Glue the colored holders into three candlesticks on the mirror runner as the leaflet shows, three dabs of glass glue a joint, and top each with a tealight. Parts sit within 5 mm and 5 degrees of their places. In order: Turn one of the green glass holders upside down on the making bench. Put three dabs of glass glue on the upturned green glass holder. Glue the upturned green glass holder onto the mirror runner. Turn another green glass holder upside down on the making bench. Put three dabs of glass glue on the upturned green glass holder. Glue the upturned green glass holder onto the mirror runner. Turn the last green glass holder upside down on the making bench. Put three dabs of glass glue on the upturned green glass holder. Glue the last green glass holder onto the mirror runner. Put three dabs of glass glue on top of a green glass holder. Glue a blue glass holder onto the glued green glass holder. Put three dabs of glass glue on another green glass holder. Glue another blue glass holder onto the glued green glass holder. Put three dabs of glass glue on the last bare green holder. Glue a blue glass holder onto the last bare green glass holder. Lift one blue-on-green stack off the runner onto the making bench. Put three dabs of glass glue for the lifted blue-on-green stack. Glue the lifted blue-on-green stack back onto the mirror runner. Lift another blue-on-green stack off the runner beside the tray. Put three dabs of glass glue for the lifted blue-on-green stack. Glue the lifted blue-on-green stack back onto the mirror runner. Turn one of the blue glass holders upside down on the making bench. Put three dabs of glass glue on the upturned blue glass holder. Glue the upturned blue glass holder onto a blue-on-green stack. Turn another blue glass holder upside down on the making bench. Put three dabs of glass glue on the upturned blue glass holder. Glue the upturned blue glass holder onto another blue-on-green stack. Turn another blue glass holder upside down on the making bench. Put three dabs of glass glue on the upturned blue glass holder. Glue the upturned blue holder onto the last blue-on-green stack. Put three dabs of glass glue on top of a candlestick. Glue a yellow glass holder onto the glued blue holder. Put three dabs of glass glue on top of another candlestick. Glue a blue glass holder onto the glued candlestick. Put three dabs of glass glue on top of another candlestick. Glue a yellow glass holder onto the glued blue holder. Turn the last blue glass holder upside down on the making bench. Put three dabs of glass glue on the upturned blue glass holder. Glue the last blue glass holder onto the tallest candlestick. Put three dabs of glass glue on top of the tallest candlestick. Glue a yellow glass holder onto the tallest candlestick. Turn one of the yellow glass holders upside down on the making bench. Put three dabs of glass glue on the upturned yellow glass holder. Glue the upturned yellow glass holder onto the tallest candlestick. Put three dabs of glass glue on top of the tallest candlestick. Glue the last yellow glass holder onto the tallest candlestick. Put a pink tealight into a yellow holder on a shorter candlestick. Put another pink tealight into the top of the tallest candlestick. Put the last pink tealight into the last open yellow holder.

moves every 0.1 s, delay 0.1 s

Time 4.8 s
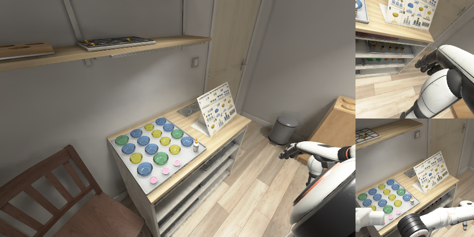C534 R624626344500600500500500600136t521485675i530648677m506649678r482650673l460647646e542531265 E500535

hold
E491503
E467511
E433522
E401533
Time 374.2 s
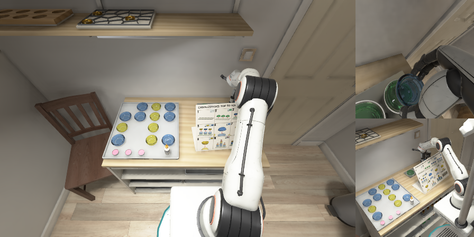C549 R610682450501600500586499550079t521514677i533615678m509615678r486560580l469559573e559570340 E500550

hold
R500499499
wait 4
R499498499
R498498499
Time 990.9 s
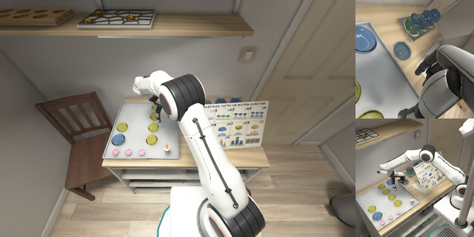C549 R485677404499597477594508533067t521506677i521626678m509562605r486557594l470555585e504560327 E500550

R488495486493485502500
R488494485493485502500
R489494485493485501500
R489494484493484501500
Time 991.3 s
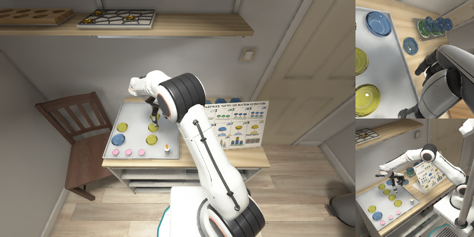C549 R480675397504594466583516553067t521506677i521626678m509562605r486557594l470555585e503557323 E500550

R490495484492484500500
R491495484493485500500
R490496484493485501500
R490496483492485501500
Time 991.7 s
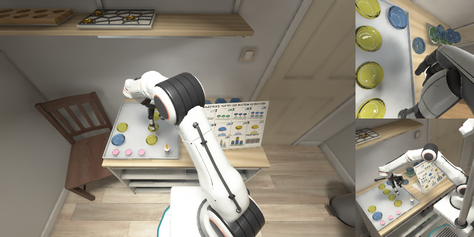C549 R476673390513590458569522569067t521506677i521626678m509562605r486557594l470555585e502555319 E500550

R491496484492485500500
R491496484493484500500
R492496484493484499500
R494496484493485499500
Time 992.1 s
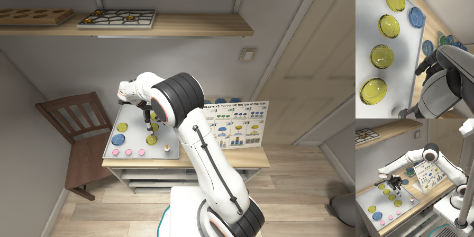C549 R472671383524585453550531581067t521506677i521626678m509562605r486557594l470555585e501553316 E500550

R494496485493485499500
R494496485493485499500
R494497484493484499500
R495498484493484499500
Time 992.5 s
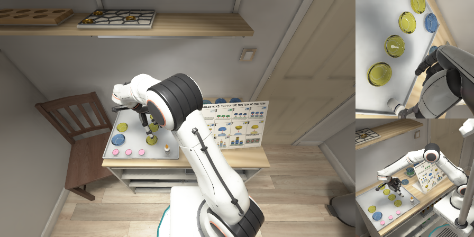C549 R469670377538579451531539587067t521506677i521626678m509562605r486557594l470555585e499551313 E500550

R495497485493485499500
R495497485493485498500
R496497486493485498500
R497496486493485498500
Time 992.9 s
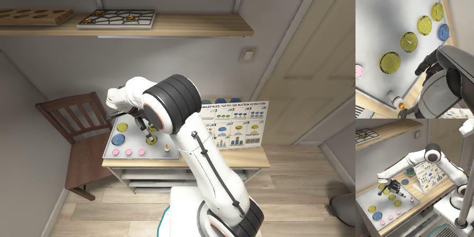C549 R468669371552572454511548587067t521506677i521626678m509562605r486557594l470555585e498550310 E500550

R497496486493485498500
R497497486494485497500
R498498486493484497500
R499498487493485498500
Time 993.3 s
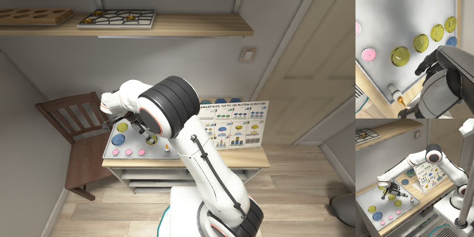C549 R467667366565565461493556582067t521506677i521626678m509562605r486557594l470555585e497549307 E500550

R499497488494487498500
R498497489495489498500
R499498493497493499500
R499499496498496499500
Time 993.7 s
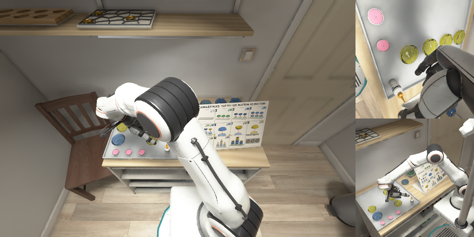C549 R466666362574560469480563575067t521506677i521626678m509562605r486557594l470555585e496548304 E500550

R500499498
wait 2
Ri501501500m500500501
Rt500495500i503507501m499501516
Rt500487500i507515500m498516545
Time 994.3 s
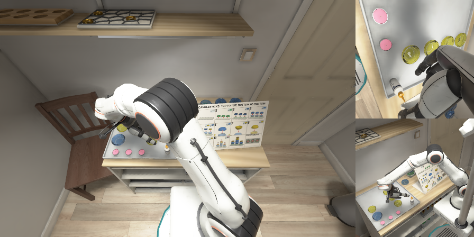C549 R466666361575559470478564573067t521506677i521626678m509562606r486557594l470555585e496548304 E500550

Rt501484499i508514500m499558565
Rt501485498i509513498m501575552
Rt500491498i506508498m502559522
Ri503505499m502530502
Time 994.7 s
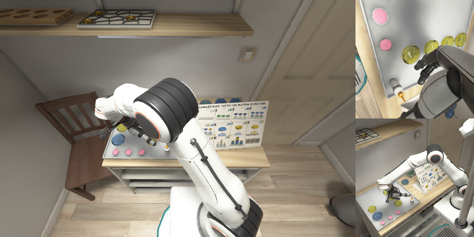C549 R466666361575559470479565573118t522489676i531644678m507614675r486557594l470555585e496548304 E500550

Rm501516500
Rt500499500m500510500
R501499499500499500500t500508502i500495501m500495500
R501499498499498500500t500514502i500489501m500489500
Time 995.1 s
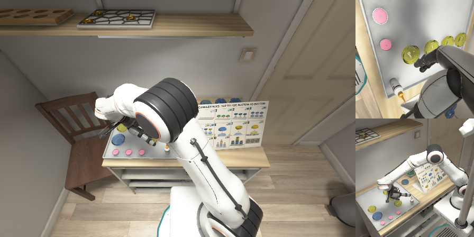C549 R466666361575559470479564573136t521484675i534649677m509648678r486557594l470555585e496548304 E500550

R501498497498496499500t500516501i500487500m500488500
R500498495497493498500t500511500i500489500m500488500
R500498492496490498500t500510500i500488500m500488500
R500498490494487497500t500512500i500487500m500488500
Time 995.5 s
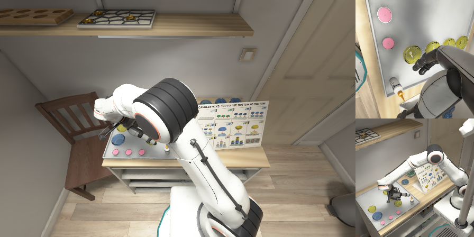C549 R466666360578557473475567570111t522502677i533634678m509634678r486557594l470555585e495548303 E500550

R500498490493485496500t500512500i500488500m500488500
R500498490493484495500t500510500i500488500m500488500
R500498489493484496500t500509500i500488500m500488500
R500498489493485496500t500508500i500495500m500495500
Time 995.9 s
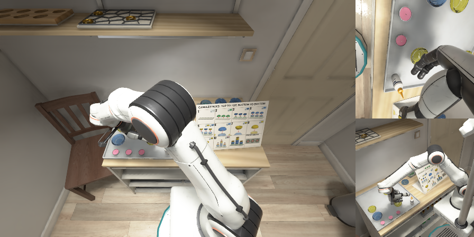C549 R466665357586550486465575556081t522515677i533618678m509618678r486557594l470555585e494547301 E500550

R501498490494485496500t500502500i500496500m500496500
R501498490493485495500t500502500m500498500
R501498491493485495500r500500499l500500499
R500499492493485495500t500501500r500500499
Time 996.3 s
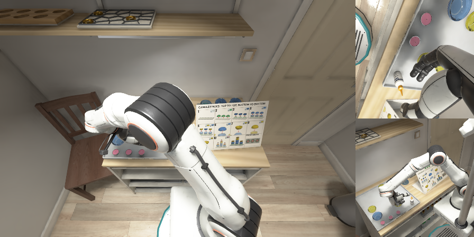C549 R466664354590543503459583539068t522521677i533610678m509611678r486557594l470555585e493547298 E500550

R500499492493486494500t500502500i500498500m500498500
R501500492493486494500t500501500i500499500m500499500r500500501
R501500492493485494500r500500501
R502499492494486494500i500501500m500501500l500500501
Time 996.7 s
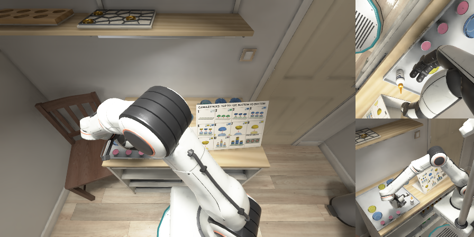C549 R466663351591536520460589520064t522523677i533609678m509609678r486557593l470555584e492547295 E500550

R502500492493486493500
R502501492493485493500
R502501493493486493500
R501501494493486493500
